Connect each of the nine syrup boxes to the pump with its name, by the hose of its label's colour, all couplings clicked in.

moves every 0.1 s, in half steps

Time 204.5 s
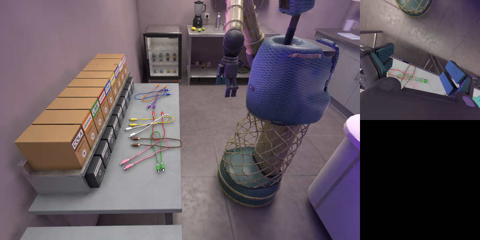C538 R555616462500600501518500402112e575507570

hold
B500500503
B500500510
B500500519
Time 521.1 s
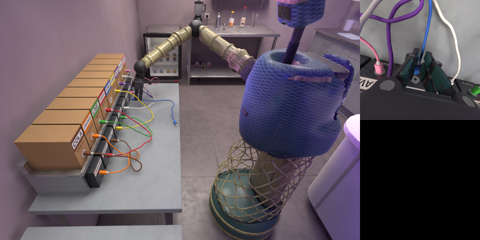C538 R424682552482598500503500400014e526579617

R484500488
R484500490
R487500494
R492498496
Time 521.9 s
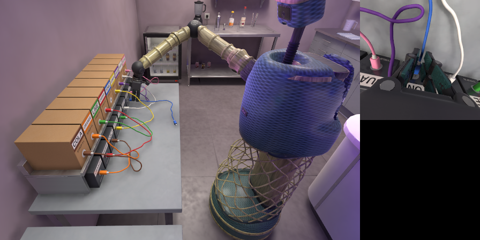C538 R420682550480598499503500400014e523579614

R491500499
R491500499
R491498499
hold
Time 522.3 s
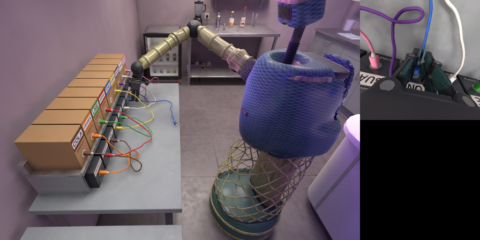C538 R419682550480598499503499400014e522579613

hold
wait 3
R489498499
R483498499
R479498498
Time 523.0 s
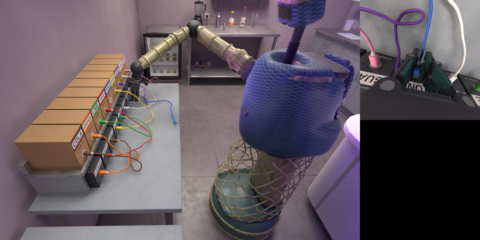C538 R418682550480598499503499400014e522579612

R479498498
R475498500
R473498500e488506489
hold
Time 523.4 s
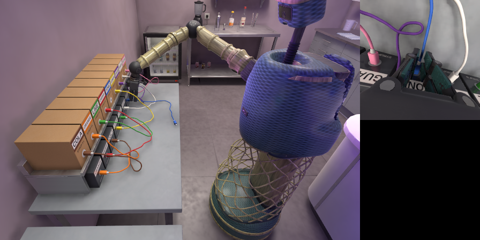C538 R416682550481598499503499400014e520580611

R481498500
R490498501
R500498500
R502498499
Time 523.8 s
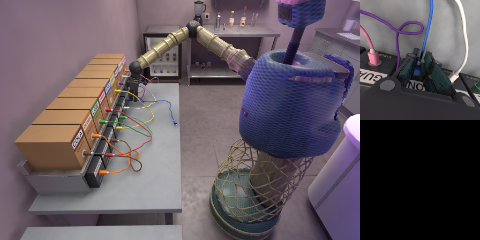C538 R416682550480598499503500400014e521579612

hold
hold
R499498498501500497513
hold
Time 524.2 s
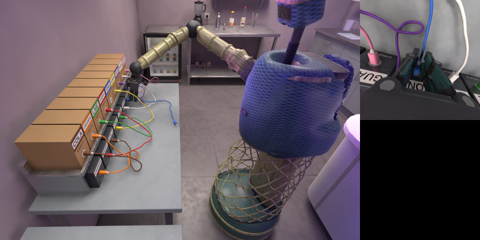C538 R416682550479598499503500400019e521579612

hold
hold
hold
hold
R518466490
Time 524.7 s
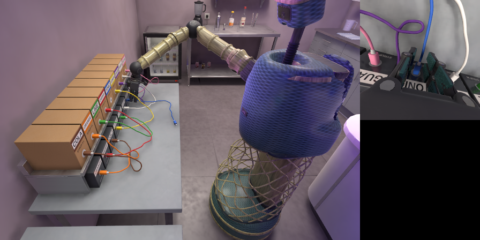C538 R417682550480598499503500400028e521579612

R540434479501498496516e529476518
R555414462501486496500
R559410448501472496500
R544394459501460496500e531472513
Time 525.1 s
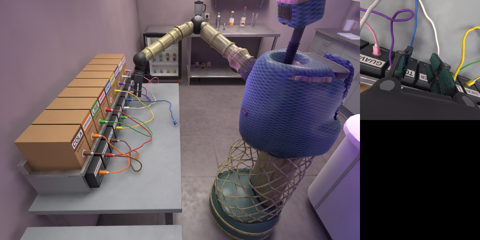C538 R428663541481598497517500402044e528573615

R530382476501450496500e530480516
R543394472501444496500e528482514
R566416456503442495500e526486515
R586450441503442495500
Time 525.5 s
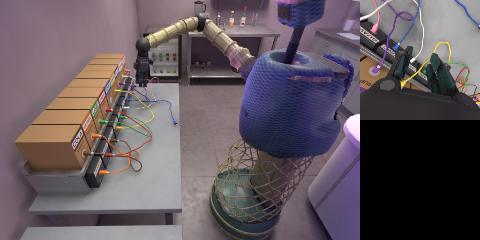C538 R439642534486599491556501417044e535569619

R597478436503442495500
R599492435503442497500
R599498435503442497500e506502506
R601504436503442495500e501506504
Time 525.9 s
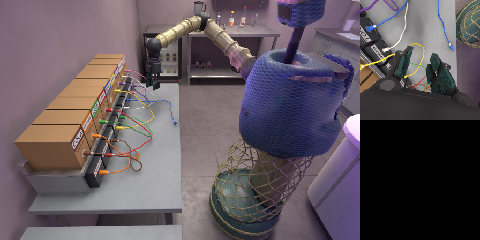C538 R460641520492599489586501449044e538568621

R601512436503442495500e497502499
R597532442503442497500e490504495
R589558449503442497500e481512492
R572588462503442497500e471524488
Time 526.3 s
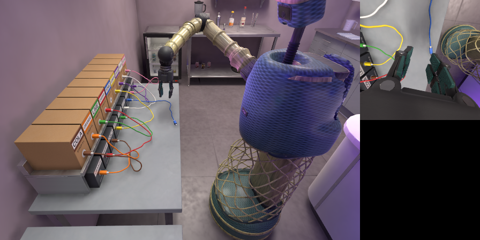C538 R480650508498600490599501490044e536569620

R555608476504444499500e467532489
R541612485502448499500e465538488
R533606492502456499500e467536489
R525590494500470500500e474530491
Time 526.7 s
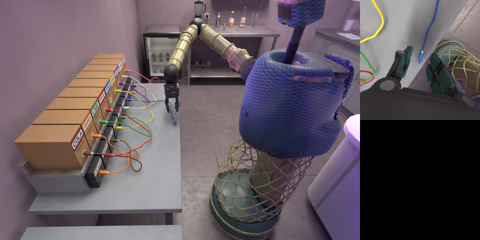C538 R489674505502600493597500526044e528576617

R518568496500486500500e481524493
R512536498500494500500
R504510499
hold
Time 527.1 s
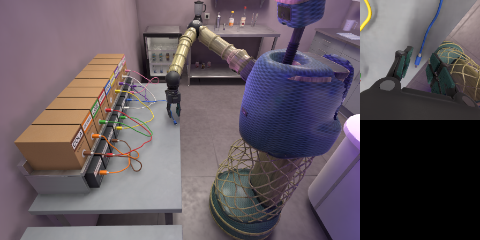C538 R490681505502600492595500530044e525580616

hold
R501516496497502499484
R501532496495502497500
R501542497495500497500
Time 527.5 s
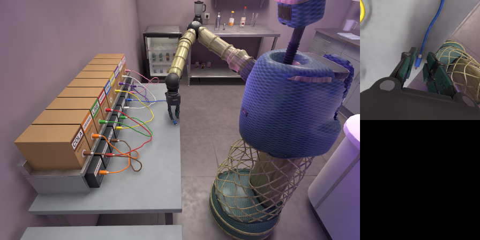C538 R490686505504599490596500529028e524581616

R501542497496498499500
R501532497
R499520498e494514502
R499510498
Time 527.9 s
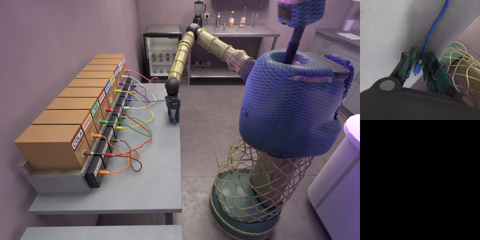C538 R490692504504599489595500530028e522585615

R502506499
hold
hold
R500502500500502500490
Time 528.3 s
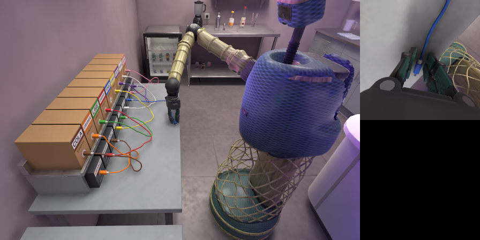C538 R490692504504599489595500530027e522585615

R500502500500502500490
R502502499498500501472
hold
hold
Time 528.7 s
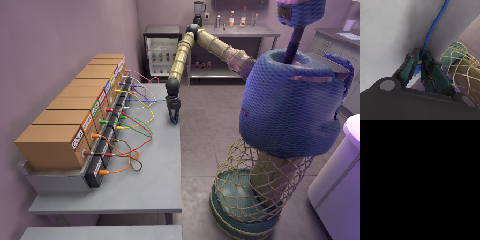C538 R491692504504599488596500530015e522585616

hold
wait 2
R494466500500504500500
R486428502500514500500
R482402504500532500500e532468515
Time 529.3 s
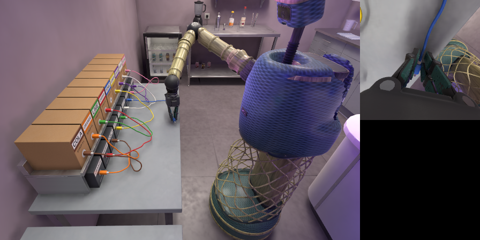C538 R489685505503599488597500525015e525582617

R480394502500546500500e534466514
R478394503499552498500e532458509
R476400503501556497500e526458502
R466408500502556499500e515462495
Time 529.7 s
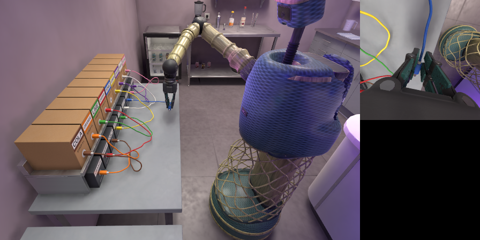C538 R484662506498599488599500486015e532574619

R456416499502554499500
R442426497500554500500
R434440496500556500500
R423454495500556500500e482464462
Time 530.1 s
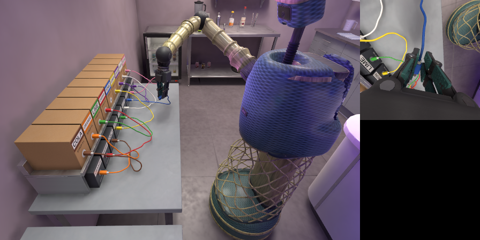C538 R472646506494599490585500447015e533564615

R416466493500554500500e474470458
R410480493500554500500e470470451
R407490492501554502500e465474444
R405496490501554502500e463478443
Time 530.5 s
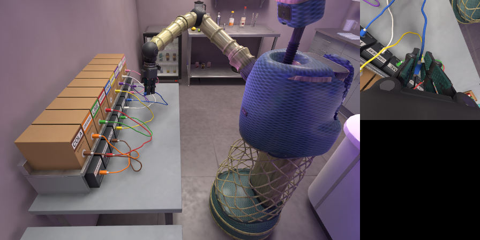C538 R452641505491599493556499417015e526558604

R402502489501556502500e457482436
R400508488501556502500e453488431
R398514488501552502500e452494427
R408522487501542502500e454502435
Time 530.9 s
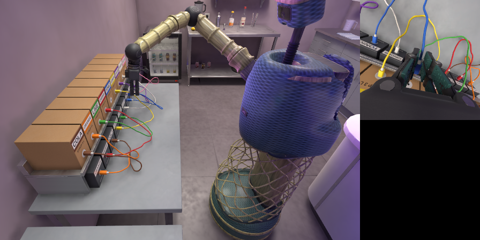C538 R433642503490599497521499402015e516556589

R424530486501530502500e457512444
R446534490501516502500e466516460
R466530492e476516476
R484518497
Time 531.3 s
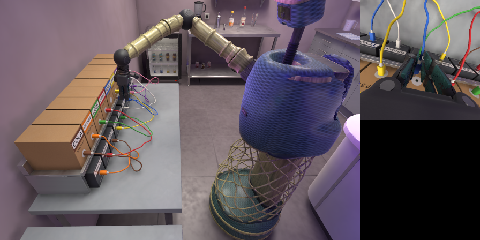C538 R417649500489599500502500400015e508559580

hold
R502500499
hold
hold
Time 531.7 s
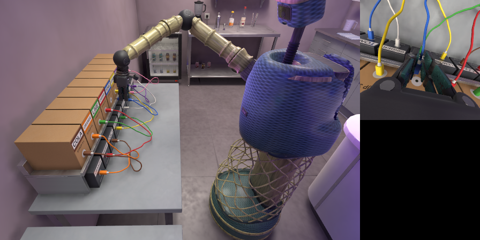C538 R416649500489599500502500400015e508559580

hold
R494500494
R488500487501500502500
R483502485
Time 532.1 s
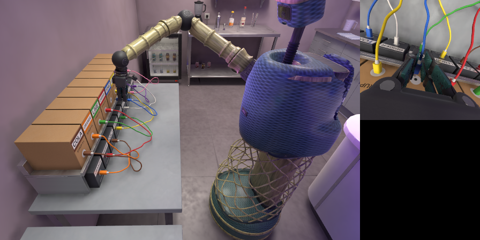C538 R414650498488599500502500400015e507559578

R483502486
R489500491
R493498498
R496498499
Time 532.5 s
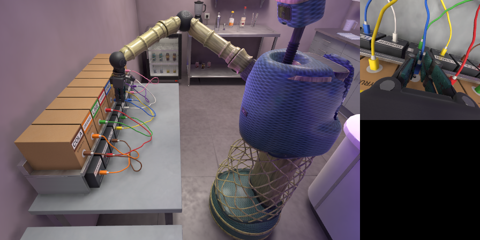C538 R412650497488599500502500400015e505560575

R496498499
R493500498
R491500499
R491498499
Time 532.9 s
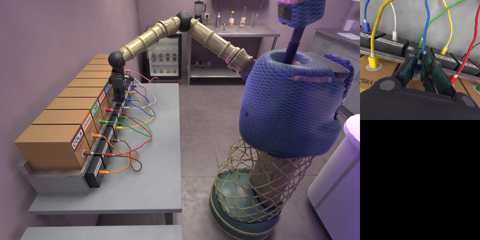C538 R410650497488599500503500400015e504560574

R492500501
R494500500
hold
hold
R491500499
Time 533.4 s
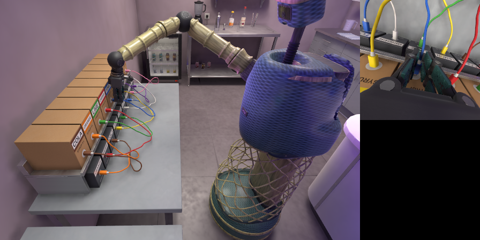C538 R410650497488599500502500400015e504560574

R483500499
R481500500e492512496
R479500500
R475500500
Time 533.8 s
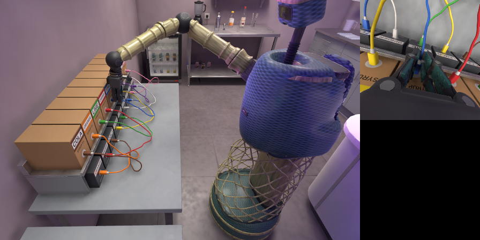C538 R408650497489599500503500400015e502562573

R479500498
hold
hold
R490502501
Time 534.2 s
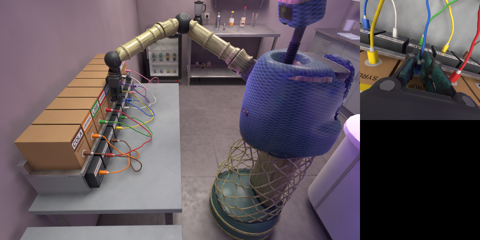C538 R407650497490600500503500400015e502562572

R498502501
R500502500
hold
hold
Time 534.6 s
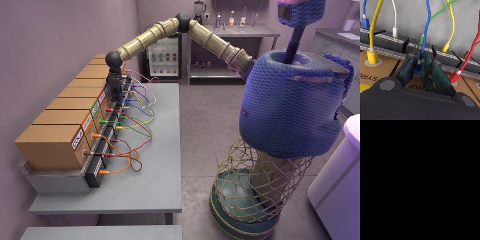C538 R407650497488599500503500400015e503561573

R497500499501500502513
hold
hold
R502500499
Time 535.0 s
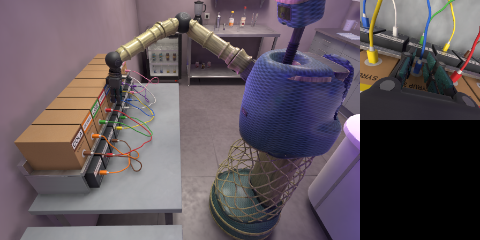C538 R406650497488599500503500400028e503561572

hold
hold
hold
R517468501
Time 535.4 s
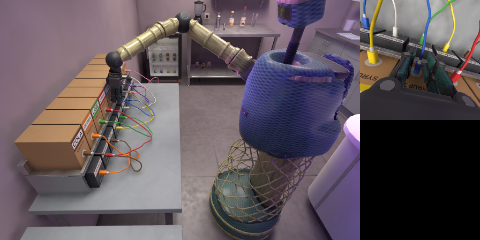C538 R407650497488599500503500400028e503561573

R540438502500500500540e529470526
R580440506500500500540e545464549
R611462511500500500540e557462562
R624478513499500498540e563466566
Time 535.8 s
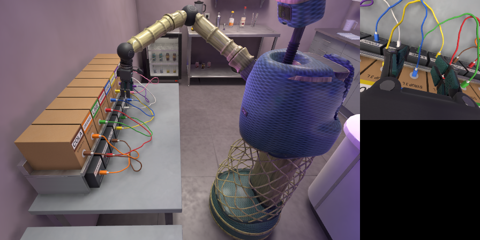C538 R426638499487599500502500400073e513553582

R626486514499500498540e562474564
R628488512499500498530e562478562
R630486511e561482558
R628488514e560486556
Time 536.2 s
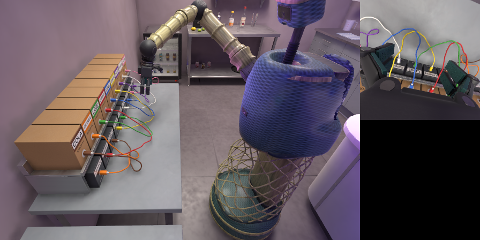C538 R454636502486599499502500400111e527548596

R624490513e559490553
R613490512e552494544
R600492510e546498538
R578494507e534500529
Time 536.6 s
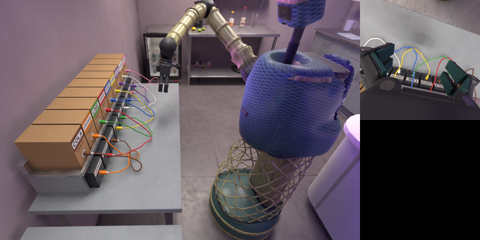C538 R478634504486599499502500400111e539546607

R556496505e523500520
R530498501e511500509
hold
hold
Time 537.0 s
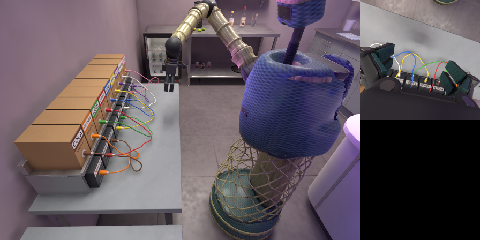C538 R483633505487599500502500400111e543546610

hold
hold
hold
hold
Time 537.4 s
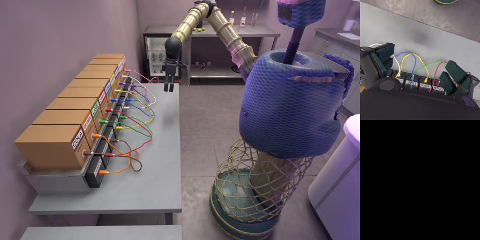C538 R483633505488599500502500400111e543546610

hold
hold
hold
hold
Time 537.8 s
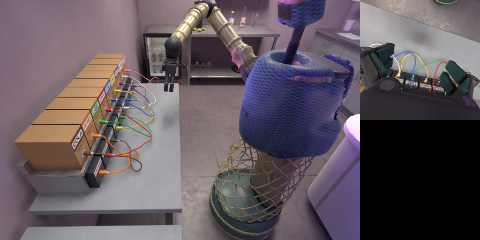C538 R483633505488599500502500400111e543546610

done
